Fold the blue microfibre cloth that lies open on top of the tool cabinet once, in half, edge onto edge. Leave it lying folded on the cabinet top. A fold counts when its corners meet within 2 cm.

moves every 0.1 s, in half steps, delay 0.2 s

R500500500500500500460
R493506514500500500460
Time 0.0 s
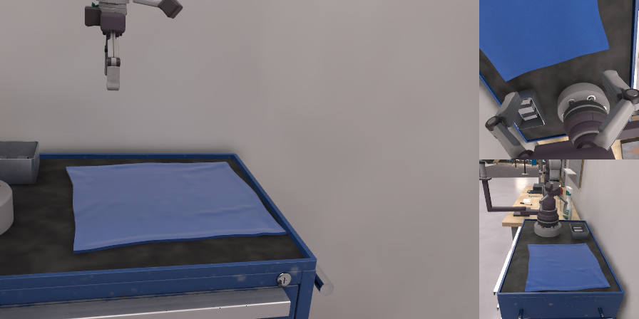C519 R457543446500600500525500403092e413486431

R482514537500498500460
R468526562
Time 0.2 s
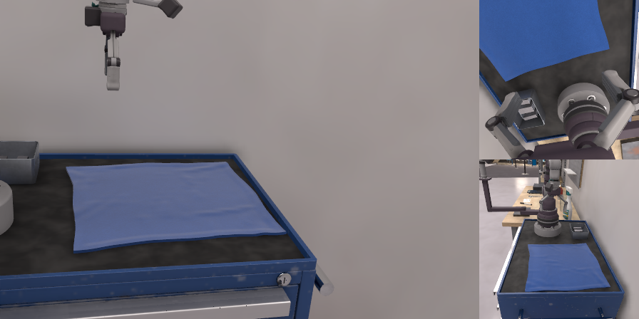C519 R457543446500600500525500403092e413486431

R456538583500496500460
R450548595500496500460
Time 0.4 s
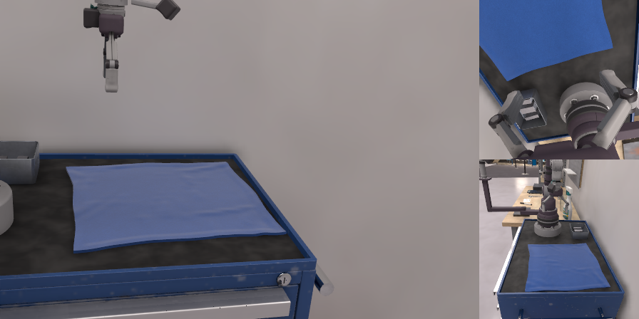C519 R455544449500600500525500403085e413486431

R445558601502494500460
R445564601
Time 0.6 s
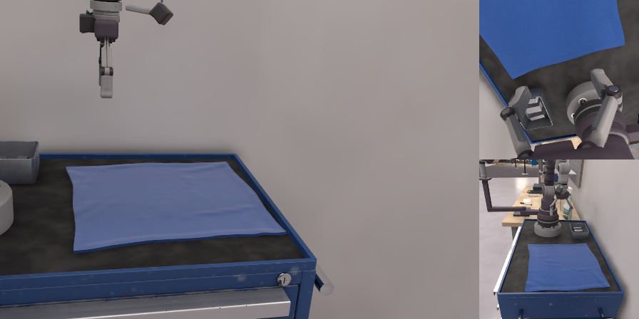C519 R451548458500600499526499404063e413486433

R445570599502496500500
R447574597502496500500
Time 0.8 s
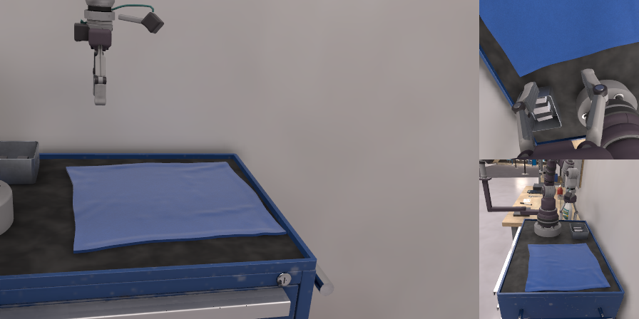C519 R447552465500600499528499404050e414487434

R450580593
R454586587
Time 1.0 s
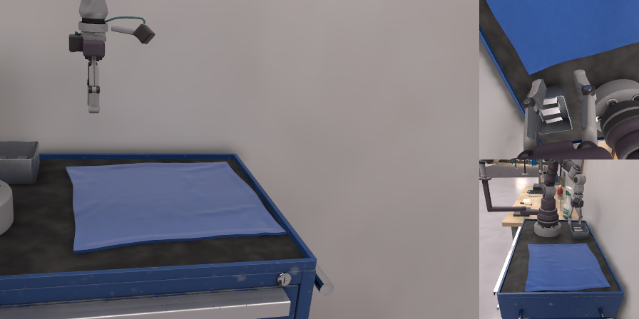C519 R443558473500600499529499404033e416488438

R457592581502498500500
R463588570
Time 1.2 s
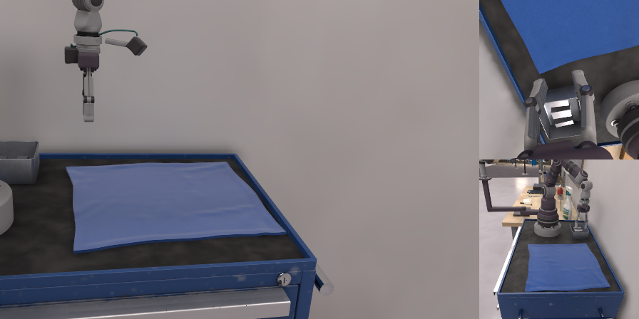C519 R439564480500600499530499404033e419491444

R468580558502498500500
R479558541
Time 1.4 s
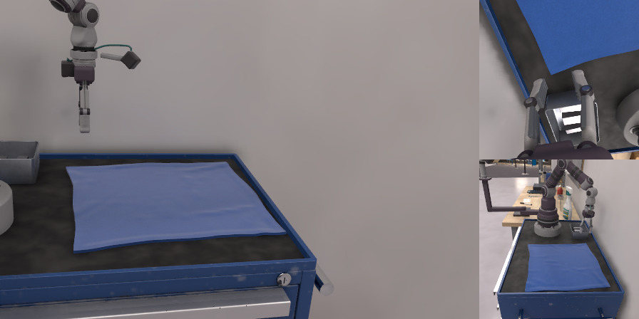C519 R436572487500600499530499405033e421495450

R488534523
hold
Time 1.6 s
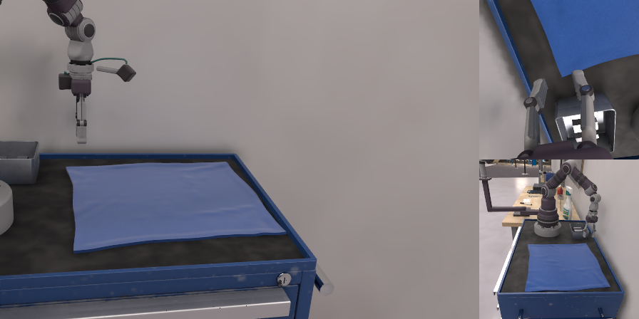C519 R433578491500600499531499405033e422500456

hold
hold
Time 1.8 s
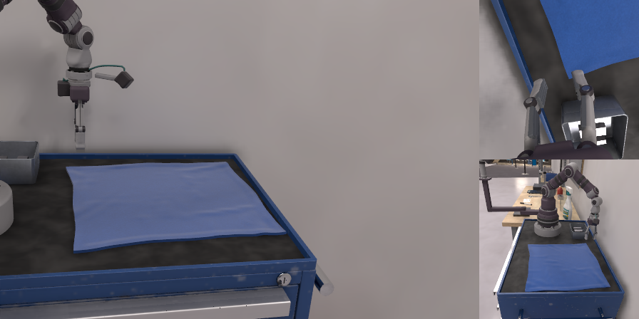C519 R432581493500600500531500405033e423503459

hold
R502514496
R505528490500498500500
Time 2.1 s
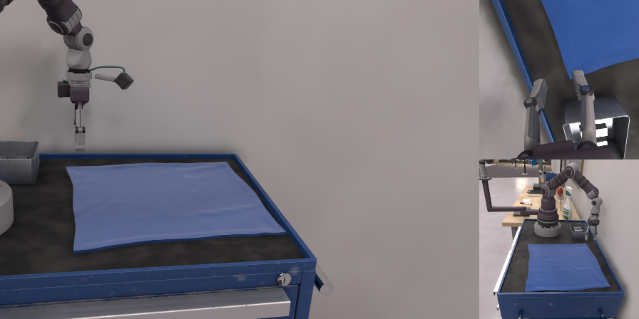C519 R432581493500600500531500405033e423503459

R509540487
R509544487
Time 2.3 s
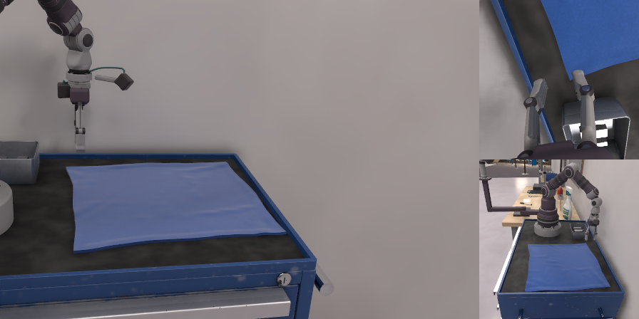C519 R432582493500600500531500405033e423503459

R509540489
R507534488500498500491
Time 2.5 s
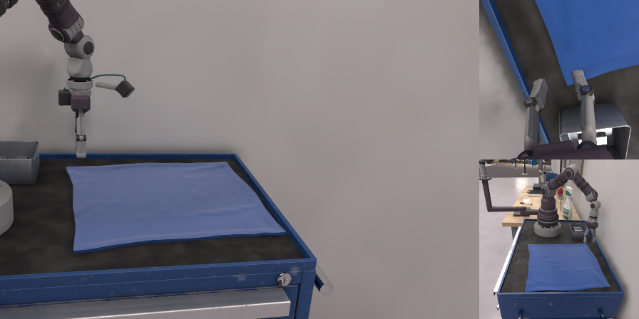C519 R433586492500600500531500405033e424504459

R505522488
R505512488500500500483
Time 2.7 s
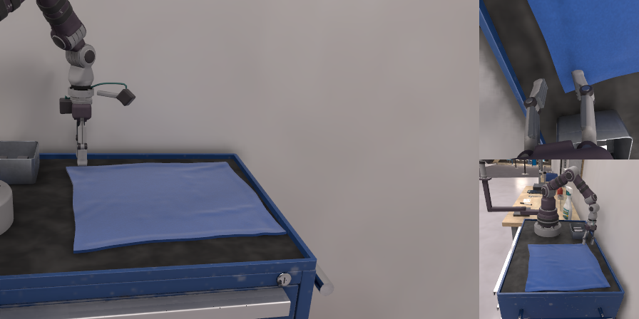C519 R434589491500600500532500405033e425506460

R505504488
R505502488500500500478
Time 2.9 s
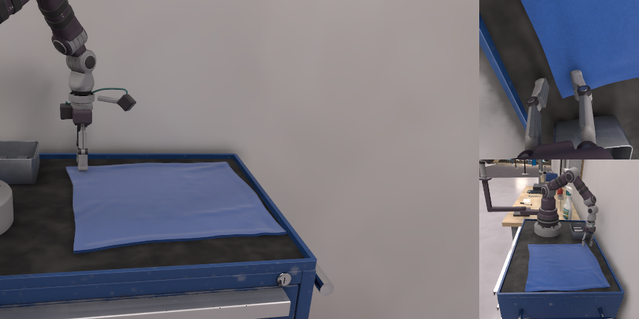C519 R434591490500600500532500405021e426507461

R505500488
R505500486
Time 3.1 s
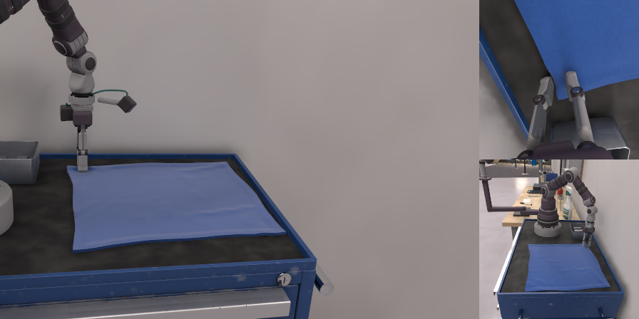C519 R435591489500600500532500405014e426507460

hold
hold
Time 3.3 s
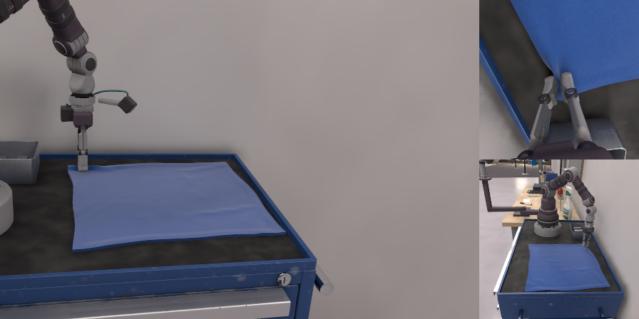C519 R435591488500600500532500405004e426506459

R500502498
hold
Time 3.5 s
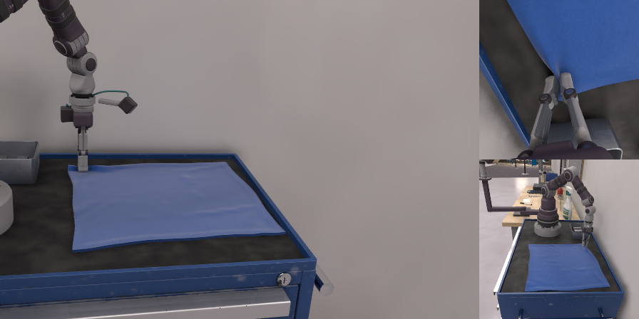C519 R435591487500600500532500405003e427506459

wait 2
R520484493500498500500
R545466485500496500500
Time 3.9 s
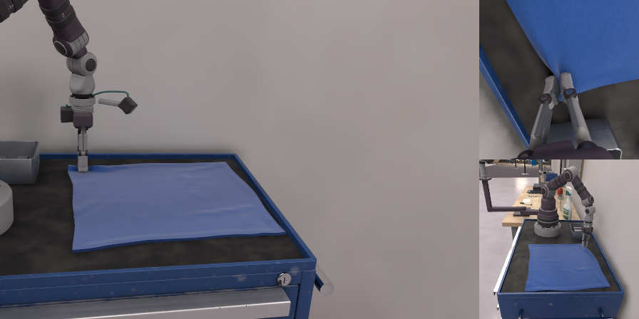C519 R435591487500600500532500405003e427506459

R570448473500492500500
R585440464500488500500
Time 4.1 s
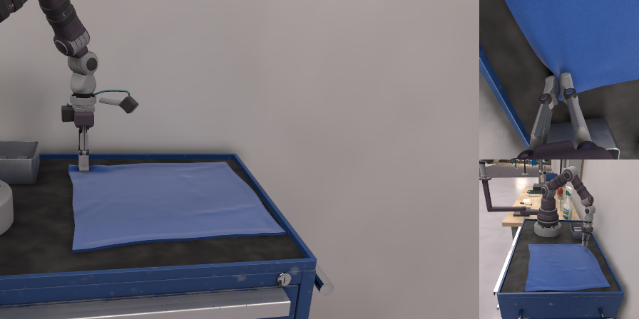C519 R437590487500600500533500405003e427506459

R593442452500482500500
R596450442500478500500
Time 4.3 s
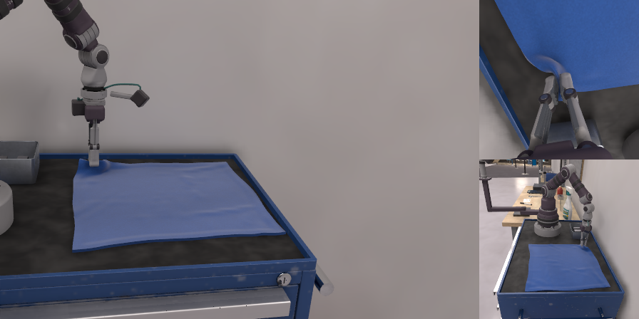C519 R443586484500600500535500406003e428504456

R597458434498474500500
R593464426498472498500
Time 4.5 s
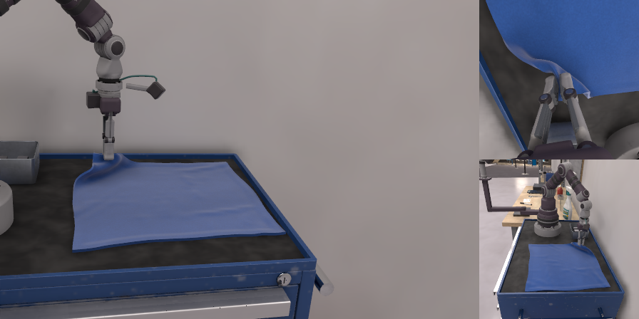C519 R450581480500600500539501408003e429502453

R586464417498474498500
R578464409500476498500
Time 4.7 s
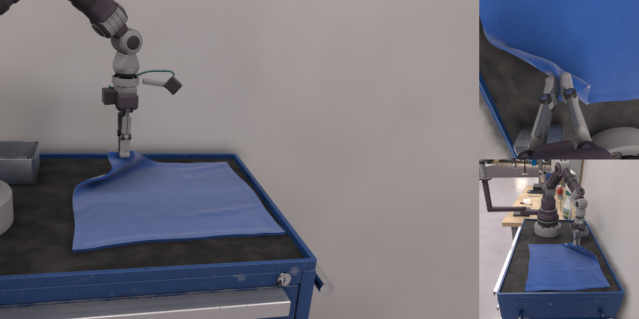C519 R458577475499600500546500411003e431501450

R569464402500478500500
R561466396500482500500
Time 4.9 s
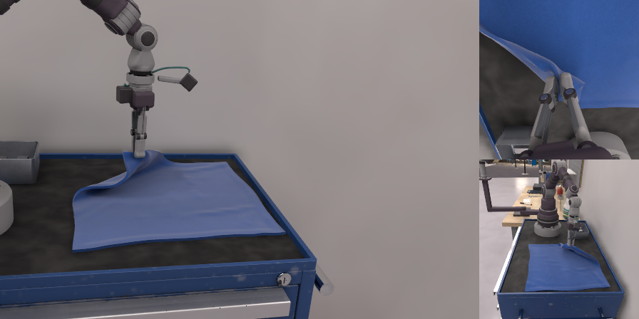C519 R465574468500600500553500415003e432500447

R547466393498488500500
R529466390498496500500
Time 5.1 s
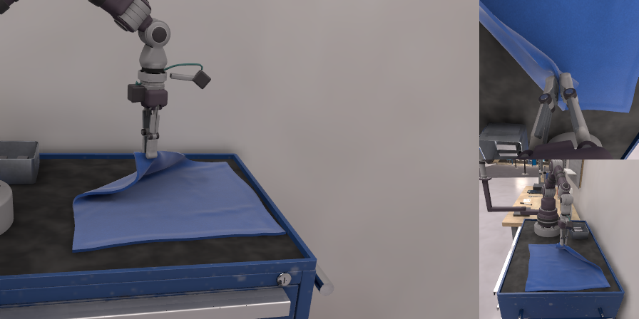C519 R471571460500600501558501418003e434500443

R495470393498508500500
R459474399498522500500
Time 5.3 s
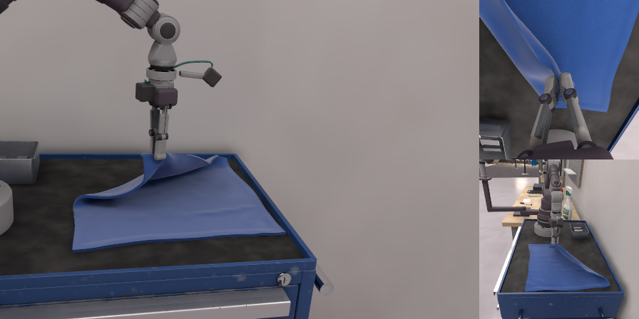C519 R475569451500600501560501420003e435499439

R428484411498530500500
R411494420500534500500
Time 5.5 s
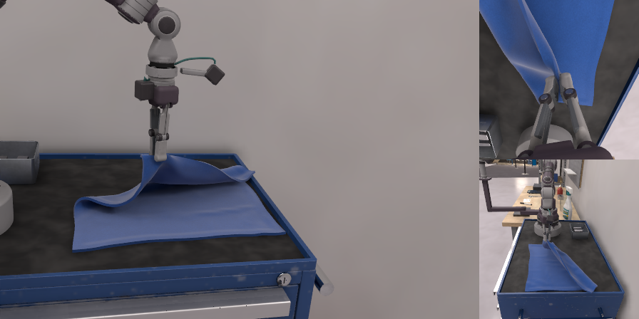C519 R475566442500600500559500419003e434497436

R405506424500536500500
R407518426500536502500
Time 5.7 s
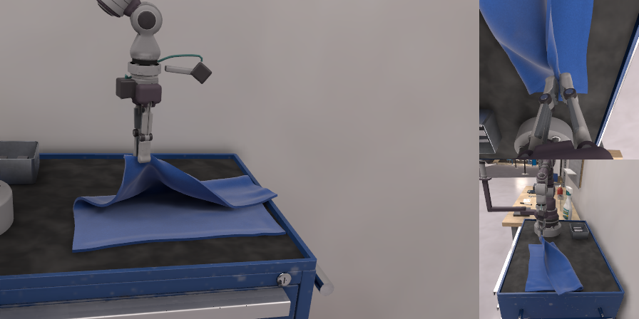C519 R469564435501600500551500414003e429493433

R430546433500528502500
R458572441498520502500
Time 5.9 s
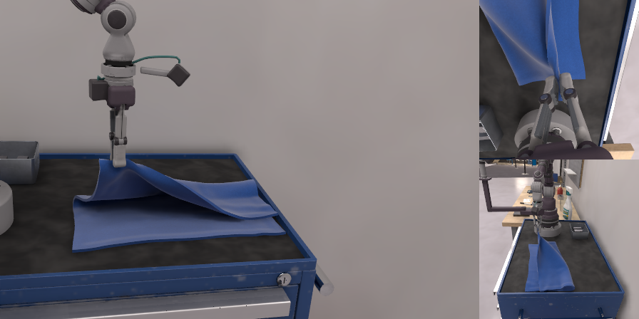C519 R459565427501600501540500409003e421489429

R483580455498512502500
R496572468
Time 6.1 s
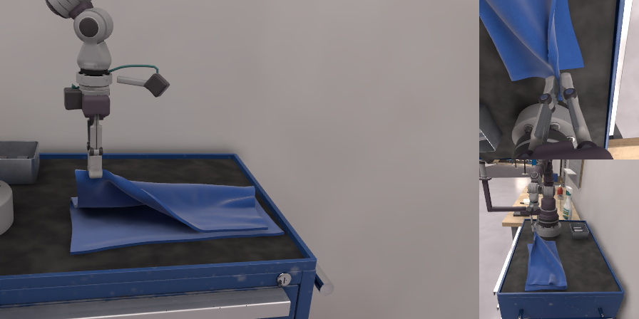C519 R455569423500600501535501406003e420488428

R501546482
R503524492
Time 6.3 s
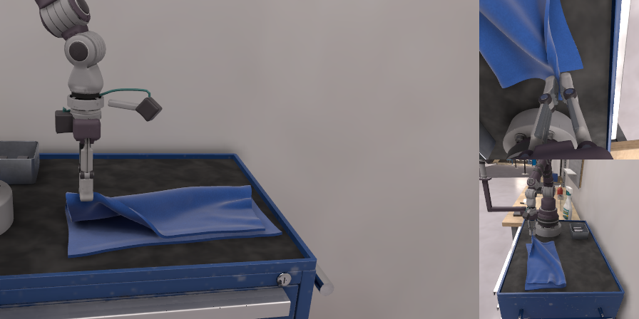C519 R454576419500600500532500405003e425490428

hold
hold
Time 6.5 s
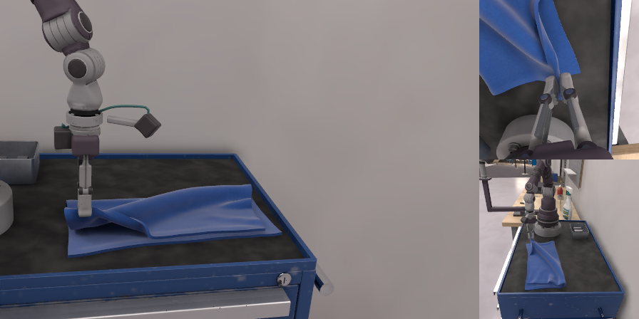C519 R454580418500600500532500405003e429492427

hold
hold
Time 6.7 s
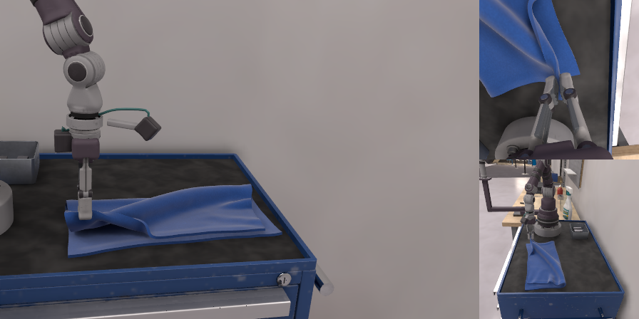C519 R454580418500600500532500405003e430493427

R500518494
R503536488
R503548486
R503546486500500500516
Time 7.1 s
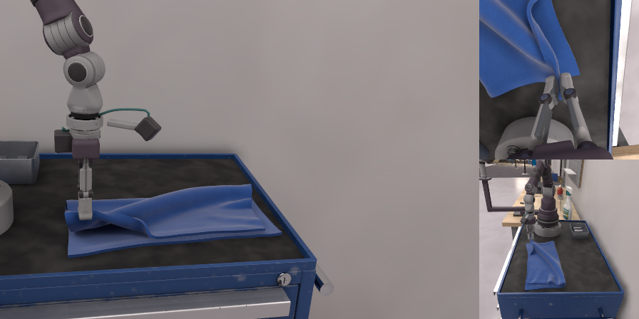C519 R454581417500600500532500405003e430493427

R503532484
R505518482500500500528
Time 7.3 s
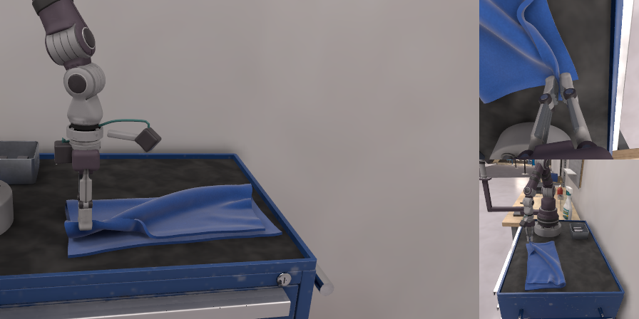C519 R455586416500600500532500405003e435497426

R505504482
R505498486
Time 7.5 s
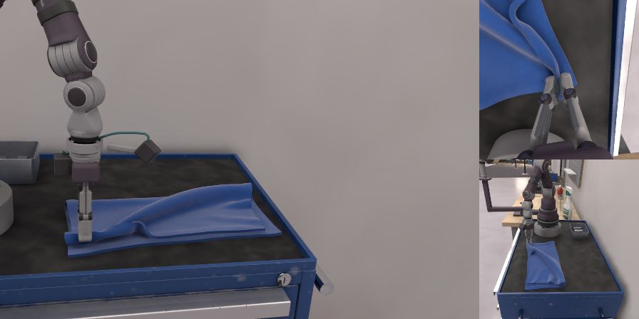C519 R455588415500600500532500405006e436498426

R503496490
hold
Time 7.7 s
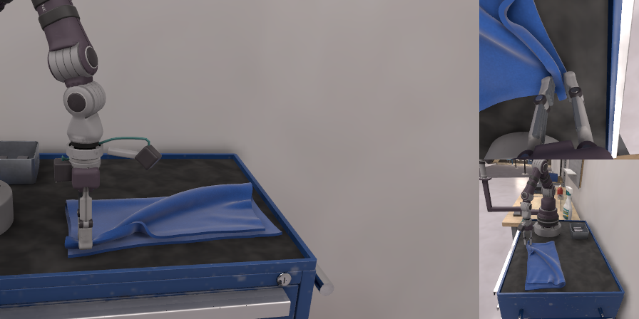C519 R455589414500600500532500405017e437499425

hold
hold
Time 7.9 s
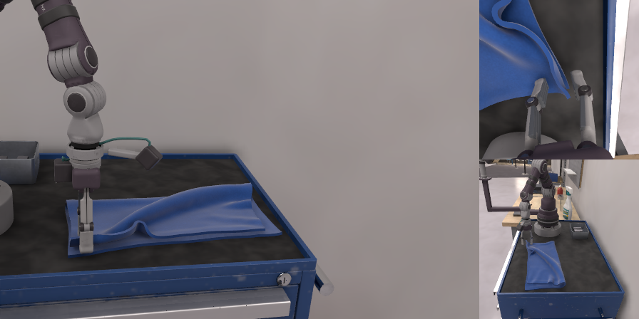C519 R456588413500600500532500405031e437499425

R506472502500500498500
R516444507500500496500
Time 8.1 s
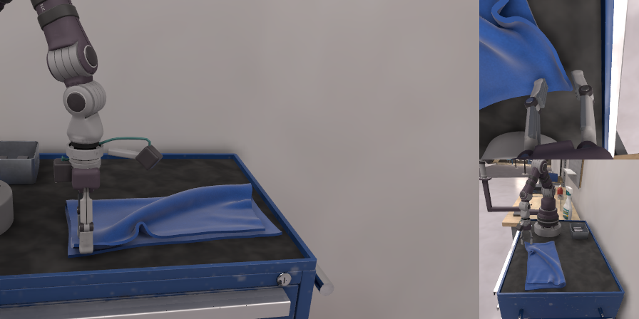C519 R456588412500600500532500405031e437499424

R543426519503500490500
R572428533505500482500
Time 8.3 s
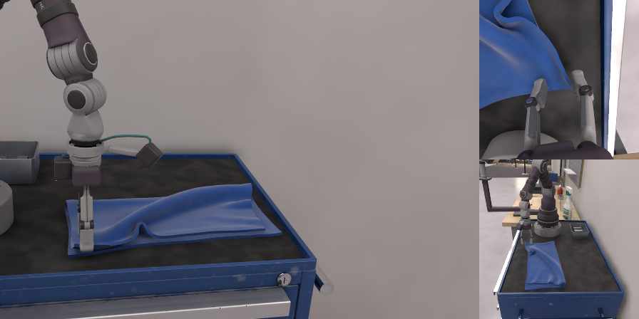C519 R456586412500600500532500405031e436498424

R601442547508500476500
R617458554510502473500
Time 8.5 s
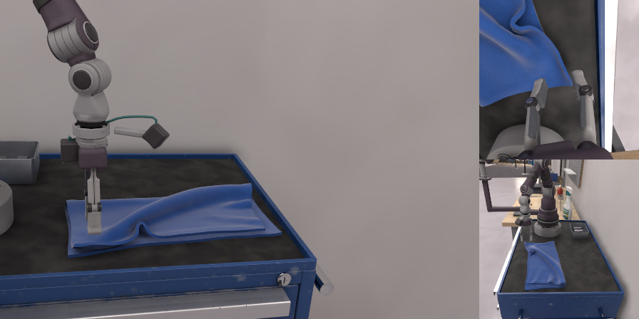C519 R460580414503600501532500405031e433495425

R627474557510502471500
R628488559510502469500
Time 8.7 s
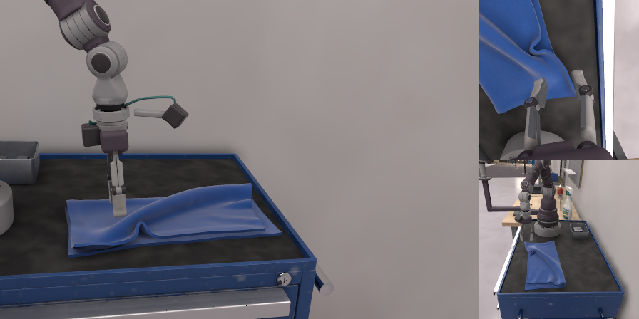C519 R470574419511599503531499405031e432495426

R630502559510500469500
R630514561512500469500
